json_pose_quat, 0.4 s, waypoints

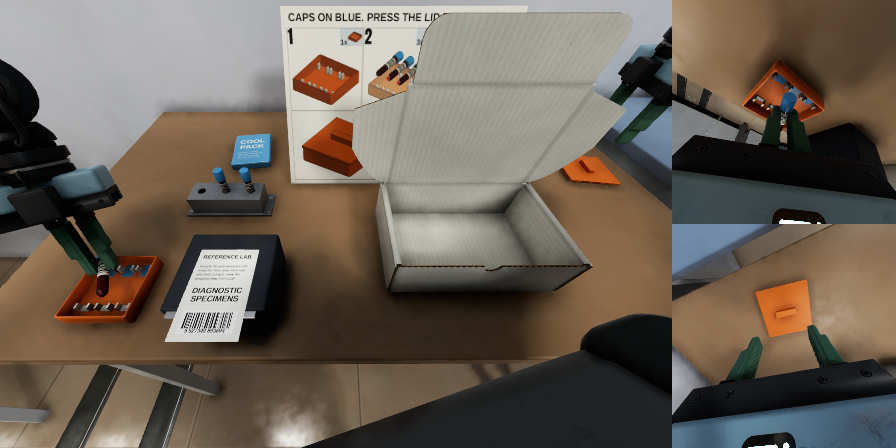R 534 -663 901, 0 0 -100, -92 39 0, 64. L 495 248 852, -42 -5 -90, 23 -97 -6, 10. Base. Head -15 50. Camera 233 -20 1151, 62 -17 -77, -26 -97 0
{"right": {"position": [0.534, -0.663, 0.901], "rotation": [0.000, -0.554, 0.833, 0.000], "gripper": 0.064}, "left": {"position": [0.495, 0.248, 0.852], "rotation": [0.004, -0.968, -0.120, 0.219], "gripper": 0.010}, "base": [0.000, 0.000, 0.000], "head": [-0.264, 0.872]}

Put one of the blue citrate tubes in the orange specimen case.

{"left": {"position": [0.492, 0.269, 0.854], "rotation": [0.024, -0.971, 0.096, 0.217], "gripper": 0.000}, "head": [-0.267, 0.871]}
